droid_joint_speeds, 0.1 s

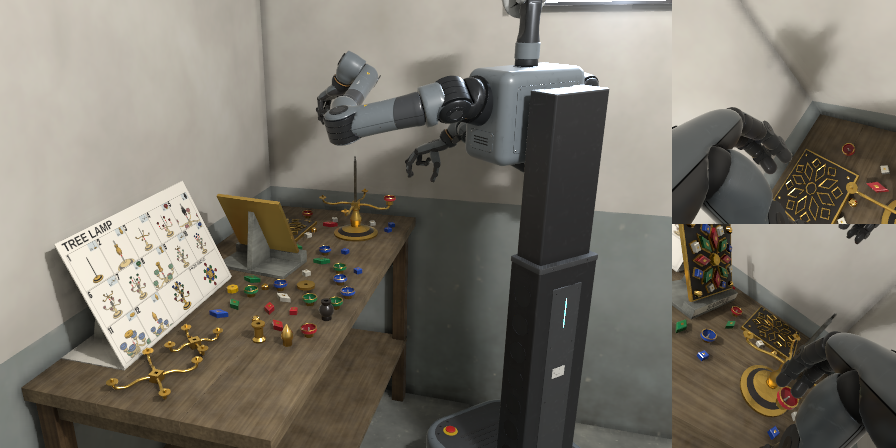R joints 11 19 -52 128 8 -74 24, 420 70 252, 7 15 -99, 75 65 15, 59, tips 17 9 123, 27 84 125, 6 84 124, -13 40 66. L joints 40 67 -28 114 49 -86 59, 621 294 425, 3 -1 -100, -96 -27 -2, 58, tips 17 -10 123, 27 -84 124, 6 -84 124, -13 -40 66. Torso joints 828. Base. Camera -1252 1244 810, 84 -43 -34, -46 -89 -2

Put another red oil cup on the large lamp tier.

[-0.03, 0.02, 0.00, 0.06, -0.01, -0.01, 0.00, 0.39, 0.000, 0.000, 0.000, 0.000, 0.000, 0.000, 0.000, 0.000, 0.000, 0.000, 0.000, 0.000, -0.01, 0.02, 0.02, 0.06, 0.00, -0.03, 0.03, 0.39, 0.000, 0.000, 0.000, 0.000, 0.000, 0.000, 0.000, 0.000, 0.000, 0.000, 0.000, 0.000, 0.000, 0.208, 0.002, 0.27]
